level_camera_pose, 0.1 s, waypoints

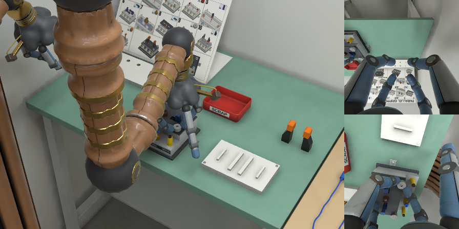R 18 1021 1117, 0 100 -1, -92 0 -38, 18, tips 0 -19 178, 129 0 171, -1 19 178, -117 0 177. L -333 881 1280, 26 88 39, -94 33 -12, 50, tips 0 35 179, 35 0 179, 0 -35 179, -34 0 179. Base. Camera 1102, 0 66 75, 100 0 0
R505755529500600499408500462018t500500500i500500500m500500500r500500500 L417720570526588539406533488050t500500500i500500500m500500500r500500500 B500500500

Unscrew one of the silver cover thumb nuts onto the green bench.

R504755529500600499407500462003t500507496i500500499m502490494 L417720570526589539407533487049t500500499
